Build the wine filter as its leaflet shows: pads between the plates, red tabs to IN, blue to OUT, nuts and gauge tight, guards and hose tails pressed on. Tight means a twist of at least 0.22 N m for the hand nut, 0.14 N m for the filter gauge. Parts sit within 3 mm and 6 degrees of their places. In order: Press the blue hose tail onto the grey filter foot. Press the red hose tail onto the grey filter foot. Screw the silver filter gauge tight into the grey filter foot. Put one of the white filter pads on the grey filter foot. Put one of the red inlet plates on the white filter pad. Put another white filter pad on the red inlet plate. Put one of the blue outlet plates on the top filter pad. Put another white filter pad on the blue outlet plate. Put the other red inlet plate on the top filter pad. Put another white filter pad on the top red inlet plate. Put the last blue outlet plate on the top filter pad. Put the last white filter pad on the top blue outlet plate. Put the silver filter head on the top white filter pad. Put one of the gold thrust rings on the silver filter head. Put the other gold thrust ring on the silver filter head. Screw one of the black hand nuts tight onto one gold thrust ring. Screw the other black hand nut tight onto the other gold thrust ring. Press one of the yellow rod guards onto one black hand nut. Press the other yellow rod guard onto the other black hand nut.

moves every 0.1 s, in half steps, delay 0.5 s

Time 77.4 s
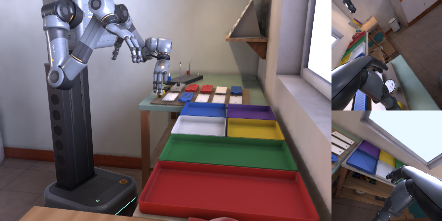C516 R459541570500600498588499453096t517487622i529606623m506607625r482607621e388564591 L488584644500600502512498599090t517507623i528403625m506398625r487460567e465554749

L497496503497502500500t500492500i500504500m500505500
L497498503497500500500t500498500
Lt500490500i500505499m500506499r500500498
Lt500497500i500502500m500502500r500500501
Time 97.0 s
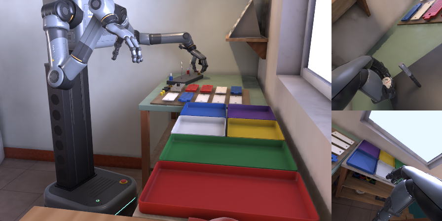C516 R459541571500600498589499453096t517487622i529606623m506607625r482607621e388564591 L551585781499600501421499561028t522474623i526431624m506429624r487460559e448533780

Lt493484495i500506498m500511496
L504494504t498495499i500502500m500504499
L503494506t500501500i500499500m500499500r500501501
Lt500501500i500499500m500499500
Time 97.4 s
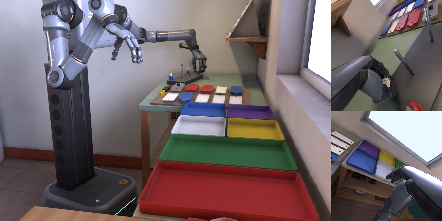C516 R459541570500600498588499453096t517487622i529606623m506607625r482607621e388564591 L550585781499600500439500580025t523473623i525433624m506429625r487459557e455531778

Lt499502500i500498500m500498500
Lt499502500i500498500m500498500
Lt498506500i500495500m500495500r500500501
Lt496512500i501489500m500491500r500501505
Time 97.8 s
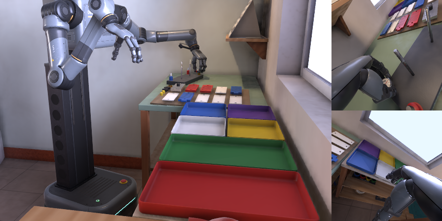C516 R459541570500600498588499453096t517487622i529606623m506607625r482607621e388564591 L551585781499600500440500580027t524474623i525432624m506428625r487458557e455530779

Lt495510500i501490500m500494499r500501506
Lt496506500i501494500r500501506
Lt497502500i500499500r500500504
L500496500r500500503
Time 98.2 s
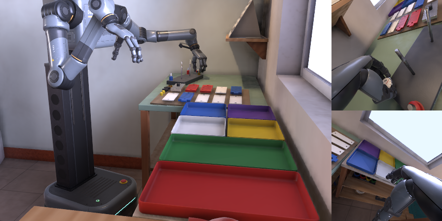C516 R459541570500600498589499453096t517487622i529606623m506607625r482607621e388564591 L551585782499600500440499580038t523479623i526427624m506423625r487459558e456530779

L499484499
L499470496
L502468482500498500500
L505474465500496500500
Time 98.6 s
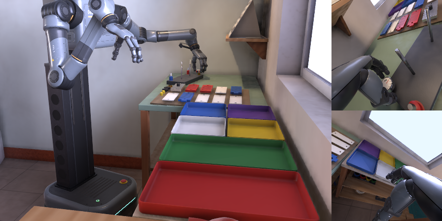C516 R459541571500600498589499453096t517487622i529606623m506607625r482607621e388564591 L551585782499600500440499580052t518487623i527419624m506419624r487460565e456530779

L511482439500492500500
L518488417500490500500
L519494401500488500500
L517494396500486500500
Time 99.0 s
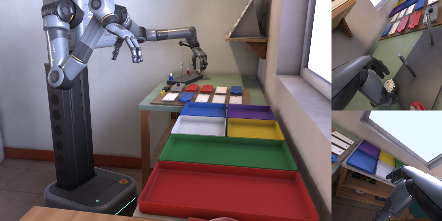C516 R459541571500600498589499453096t517487622i529606623m506607625r482607621e388564591 L551580780499600500439499579052t517487623i527419624m506419624r487460566e454529780

L515496394499486499500
L518498394499486499500
L519500396499486499500
L518500394499488499500t499502500i500498500m500498500
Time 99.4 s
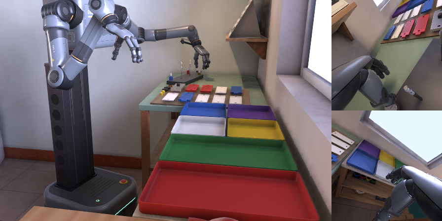C516 R459541571500600498588499453096t517487622i529606623m506607625r482607621e388564591 L554577764499600501434499575052t517487623i527419624m506419624r487460566e453531779

L515504394500488500500
L517504393500486500500
L518504394499486499500t500501500
L521504394499486499500
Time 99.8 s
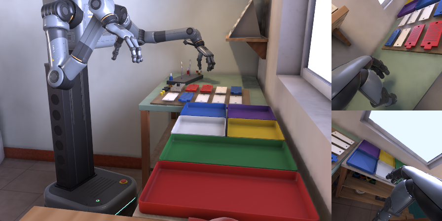C516 R459541571500600498588499453096t517487622i529606623m506607625r482607621e388564591 L558576741499600500426499567052t517487623i527419624m506419624r487460566e455534777

L521502394500486500500
L522500396501486499500t500503500i500497500m500498500
L521500397500486497500t500504500i500496500m500496500
L519500396499486499500
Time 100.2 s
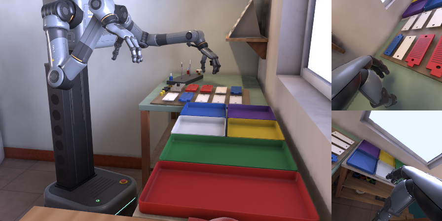C516 R459541570500600498588499453096t517487622i529606623m506607625r482607621e388564591 L562577718499600500420499560056t517489623i527417624m506417624r487460566e463537770

L519502396500488500500
L521504394500488500500
L520504393499486499500
L517500393500486497500
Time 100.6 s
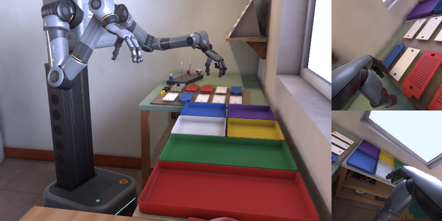C516 R459541570500600498588499453096t517487622i529606623m506607625r482607621e388564591 L568578693499600500413499550062t517492623i527414624m506414624r487460566e472542758

L518500394500486497500
L519500396499486499500
L518500394500486500500
L518502394500486500500
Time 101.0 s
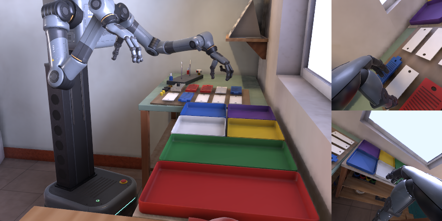C516 R459541570500600498588499453096t517487622i529606623m506607625r482607621e388564591 L572578673498600500409499542063t517493623i527414624m506413624r487460566e482545741

L518508397499486499500
L517514401500488497500
L513520415501490499500
L512526434500492500500
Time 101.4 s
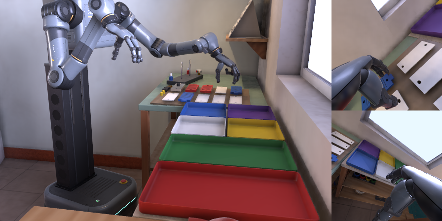C516 R459541571500600498588499453096t517487622i529606623m506607625r482607621e388564591 L576578650499600500405499532063t517493623i527414624m506413624r487460566e489544721

L508528456499494499500
L503526475
L500518489
hold
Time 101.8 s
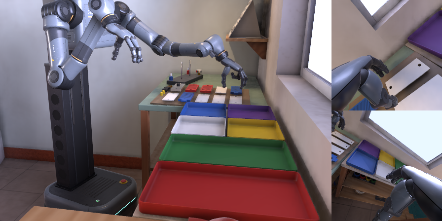C516 R459541570500600498588499453096t517487622i529606623m506607625r482607621e388564591 L580581629499600501403499523063t517493623i527414624m506413624r487460566e492537699

hold
hold
hold
L501510501
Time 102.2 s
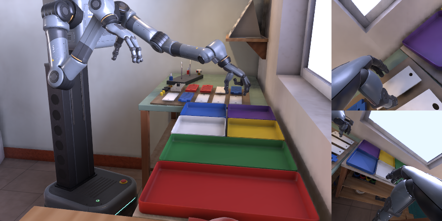C516 R459541570500600498588499453096t517487622i529606623m506607625r482607621e388564591 L581586622499600500402499521063t517493623i527414624m506413624r487460566e491534690

L501520501
L500524500
L499524501
L499522501
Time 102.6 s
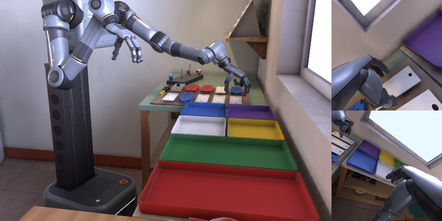C516 R459541570500600498589499453096t517487622i529606623m506607625r482607621e388564591 L581586622499600500402499521063t517493623i527414624m506413624r487460566e491534690

L500520503t500496500i500504500m500503500
L500512500t500494500i499506500m500505500
Lt500494500
L500500500t500495500i500505500m500504500
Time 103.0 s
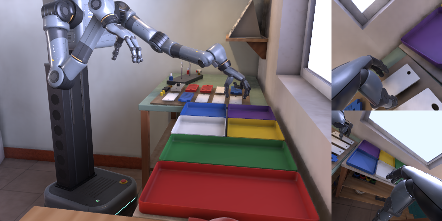C516 R459541570500600498589499453096t517487622i529606623m506607625r482607621e388564591 L581591622499600500402499521063t517493623i527414624m506413624r487460566e490534689

Lt500501500i500500501m500505500
Lt501500500m500500501
L500498500t501494500i500502500m500501500
L500488500t501488499i500505499m500502499r500500497
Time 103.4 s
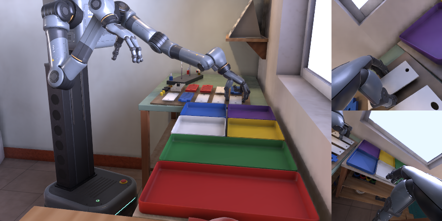C516 R459541570500600498589499453096t517487622i529606623m506607625r482607621e388564591 L581593622499600500402499521055t516489623i527418624m506417624r487460566e489534688

L501476499t500486499i499507499m500505499
L501468499r500500497
L501466499t501487499i499508499m500507499r500500497
L500478500r500500497
